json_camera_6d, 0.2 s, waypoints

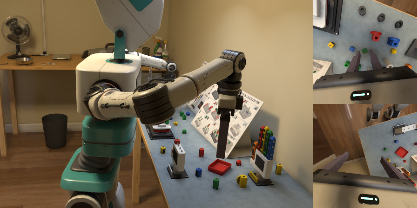R 201 124 1023, -5 95 32, 23 -30 93, 128. L 69 30 1970, -5 95 32, -59 -29 76, 36. Base. Camera 1553, 5 -95 -32
{"right": {"position": [0.201, 0.124, 1.023], "rotation": [-0.973, -0.119, 0.200, 0.227, -0.303, 0.925], "gripper": 0.128}, "left": {"position": [0.069, 0.030, 1.970], "rotation": [-0.808, 0.153, -0.569, -0.587, -0.288, 0.756], "gripper": 0.036}, "base": [0.000, 0.000, 0.000]}

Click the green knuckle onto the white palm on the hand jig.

{"right": {"position": [0.202, 0.124, 1.023], "rotation": [-0.973, -0.117, 0.198, 0.225, -0.305, 0.925], "gripper": 0.128}, "left": {"position": [0.069, 0.041, 1.974], "rotation": [-0.806, 0.154, -0.571, -0.590, -0.287, 0.755], "gripper": 0.036}, "base": [0.000, 0.000, 0.000]}
